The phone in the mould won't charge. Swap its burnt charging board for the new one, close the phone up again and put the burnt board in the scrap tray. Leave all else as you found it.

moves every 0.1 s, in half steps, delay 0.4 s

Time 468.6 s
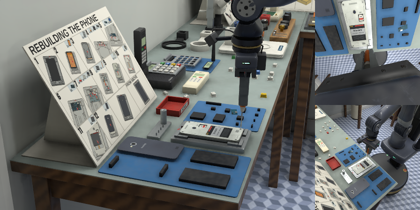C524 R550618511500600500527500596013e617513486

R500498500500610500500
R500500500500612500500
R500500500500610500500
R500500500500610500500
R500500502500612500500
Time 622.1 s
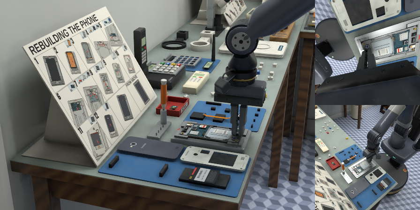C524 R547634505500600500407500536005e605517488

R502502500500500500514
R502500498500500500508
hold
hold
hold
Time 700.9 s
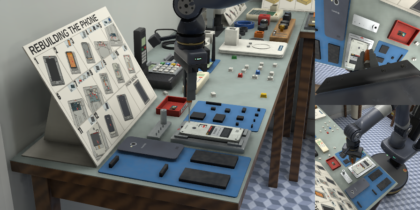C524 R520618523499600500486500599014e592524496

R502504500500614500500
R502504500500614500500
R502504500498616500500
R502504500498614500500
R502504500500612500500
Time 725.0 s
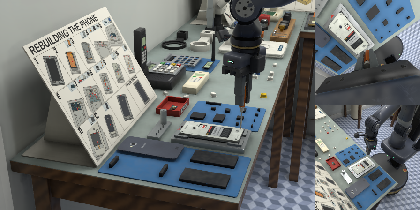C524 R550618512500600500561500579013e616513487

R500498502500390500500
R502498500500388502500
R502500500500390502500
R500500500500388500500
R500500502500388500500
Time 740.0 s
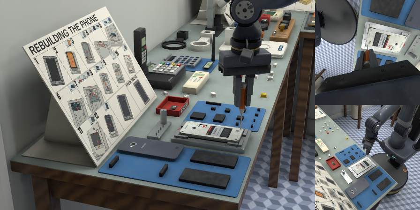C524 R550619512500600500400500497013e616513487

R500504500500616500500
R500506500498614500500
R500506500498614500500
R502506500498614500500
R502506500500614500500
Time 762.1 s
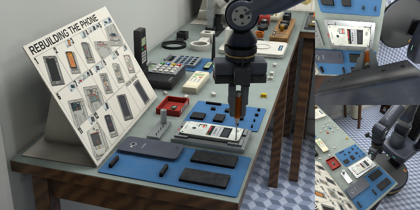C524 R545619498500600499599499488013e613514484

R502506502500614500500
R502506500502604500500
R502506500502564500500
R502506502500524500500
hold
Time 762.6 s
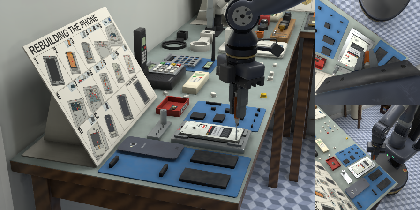C524 R545619498500600499539500408013e614514484

hold
R500498500
R500494500502494498500
R502494502500454500500
R502496502500412500500
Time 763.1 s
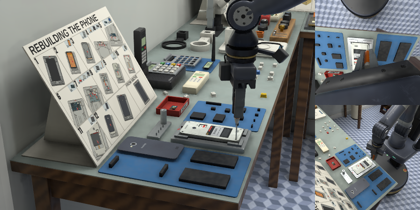C524 R545619498499600500501500400013e614513484

R500498502500394500500
R500500500500390500500
R500500502500388500500
R500500502500390500500
R500500500500390500500
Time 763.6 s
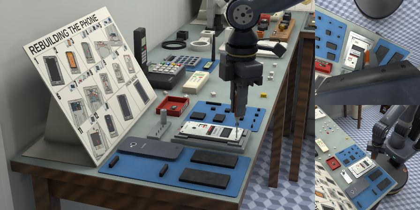C524 R545618498500600500543500410013e614513484

R500498500500388500500
R500498500500388500500
R500500500500388500500
R500500500500390500500
R502500500500390500500
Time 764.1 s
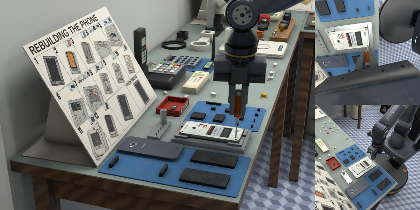C524 R545619498500600500600500492013e614513484

R502500500500390500500
R500500502500390500500
R500498502500388500500
R500498500500388500500
R500498500500388500500
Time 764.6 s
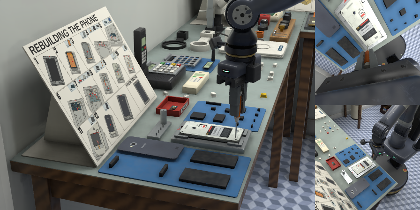C524 R545619498500600500557500582013e614513484

R502500500502390500500
R502500500502388500500
R502500500500390500500
R502500502500390500500
R502500502500388500500
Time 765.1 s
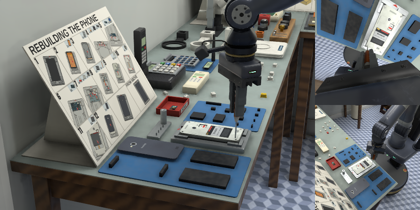C524 R545618498500600500457500590013e614513484

R500498500500388500500
R500498500500388500500
R502498500500390500500
R502500502500388500500
R502500502500388500500
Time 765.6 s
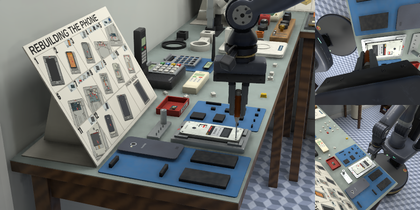C524 R545619498500600500400500508013e614513484

R502500500500398500500
R502504500500436500500
R500510500500484500500
R500508502500542500500
R500504500500588502500
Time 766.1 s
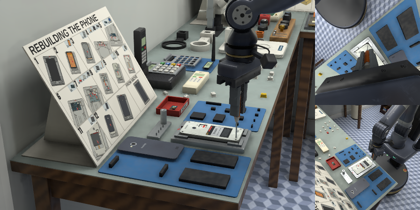C524 R545619498500600500442500418013e614513484

R500504500500608502500
R500504500500614500500
R500504500498614500500
R500504500498614500500
R500504500500614500500
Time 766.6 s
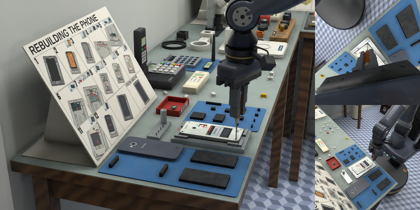C524 R545619498500600500425500434013e614514484

R500504502500614500500
R500504502500614500500
R500504502498614500500
R502504502500614500500
R502506500500614500500
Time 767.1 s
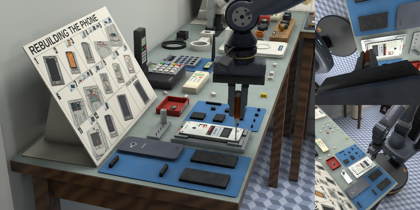C524 R545619498500600500405500532013e613514484

R502504500500614500500
R502504502500612500500
R502504502498614500500
R500504500498614500500
R500504500500614500500
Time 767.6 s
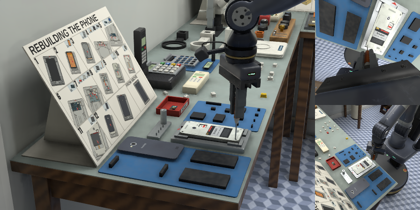C524 R545619498500600500481500598013e613514484

R500504500500614500500
R502504500500612502500
R502504500500612502500
R500504500498614500500
R500504500498614500500
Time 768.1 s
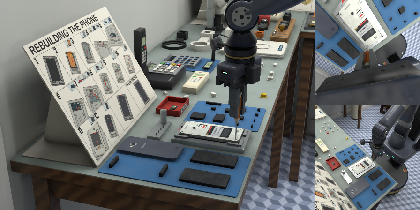C524 R545619498500600500575499566013e613514484

R502504500500614502500
R502504500500614502500
R500504500500614500500
R500504500500612500500
R500504500500614500500
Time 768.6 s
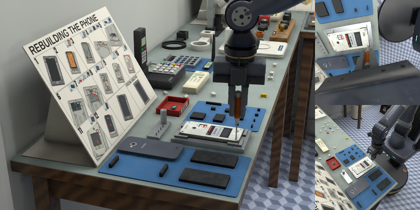C524 R545619498500600500595500468013e613514484

R500504502500606502500
R500504502500568502500
hold
hold
R500504500500502500500
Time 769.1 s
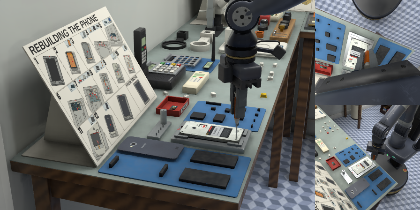C524 R545619498500600500520500402013e613514484

hold
hold
R500498502
R500494502500494500500
R500494502500454500500
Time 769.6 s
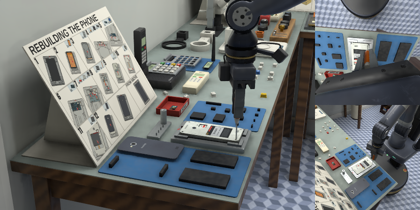C524 R545619498500600500501500400013e614514484

R500496500500412500500
R500498500500392500500
R502498502500390500500
R502500502500390500500
R502500500500388500500
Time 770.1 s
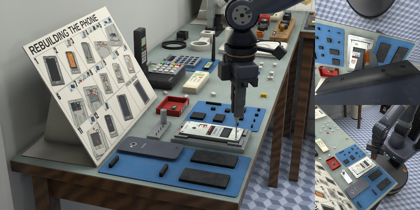C524 R545619498500600500524500403013e614514484

R502500500500390500500
R500500500500390500500
R500500500500388500500
R500498500500388500500
R502498502500388500500
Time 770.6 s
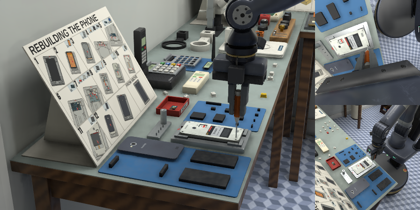C524 R545618498500600500596500471013e614513484

R502500502500390500500
R500500500500390498500
R500500500500390498500
R500500500500390500500
R500500500500388500500
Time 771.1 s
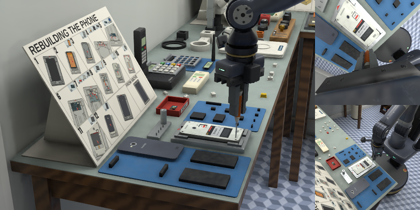C524 R545618498500600500572500569013e614513484

R502498500500388500500
R502498502500388500500
R502500502500390500500
R502500500500390500500
R502500500500390500500
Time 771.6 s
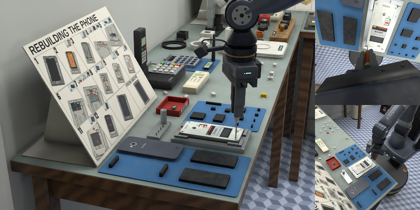C524 R545619498500600500477500597013e614514484

R502498502500388502500
R500500502500390500500
R500500500500388500500
R500500500500388500500
R502498500500390500500
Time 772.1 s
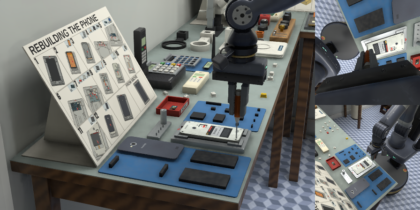C524 R545619498500600500404500529013e614513484

R502498500500388500500
R500500500500396500500
R500504502500434500500
R500510502500484500500
R500508502500544500500
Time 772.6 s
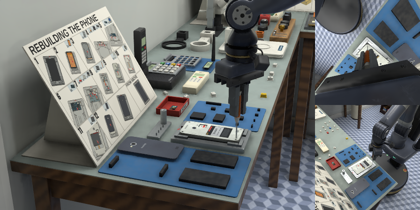C524 R545619498500600500427500432013e614513484

R502504500500588500500
R502504500500608502500
R502504500500614502500
R502504500498612500500
R500504500498614500500
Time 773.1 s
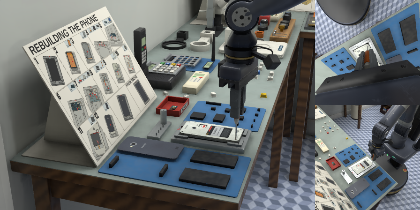C524 R545620498500600500439500420013e613514484

R500504500498614500500
R500504500498614500500
R502504500498614500500
R502504500500614500500
R500504500500614500500
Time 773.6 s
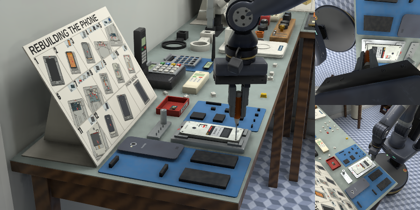C524 R545620498500600500401500512013e614514484

R500504500498614500500
R502504502498614500500
R502504502500614500500
R502504502500614500500
R500504502500614500500
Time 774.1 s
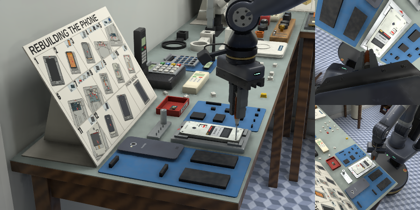C524 R545620498500600501460499592013e613514484

R500504502500614500500
R500504502500612500500
R502504502500612500500
R502504502500614500500
R502504502500614500500
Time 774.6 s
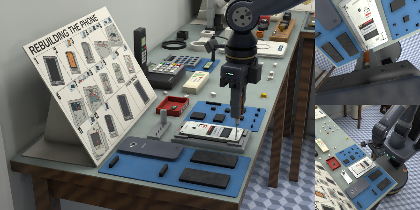C524 R545620498500600500560500580013e613514484

R502504502500614500500
R502504502502614500500
R502504502502614500500
R502504500500612500500
R502504500500614500500
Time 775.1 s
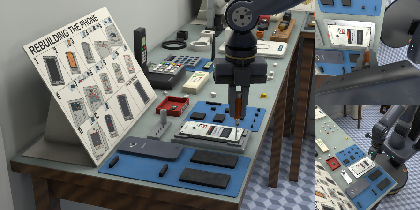C524 R545620498500600499599500489013e613514484

R502504500500614500500
R502504500500604500500
R502504500500566500500
R502504500500526498500
hold
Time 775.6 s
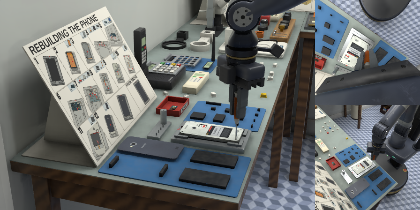C524 R545620498499600500539500408013e614514484

hold
R502498502
R502494502500494500500
R502494500500454500500
R500496500500412500500
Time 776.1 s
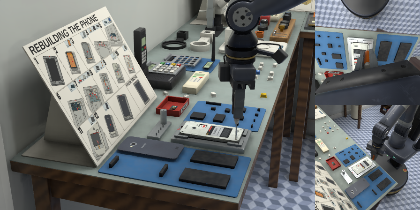C524 R545620498500600500501500400013e614514484

R500498502500394500500
R500500502500390500500
R500500502500388500500
R500500500500390500500
R500498500500390500500
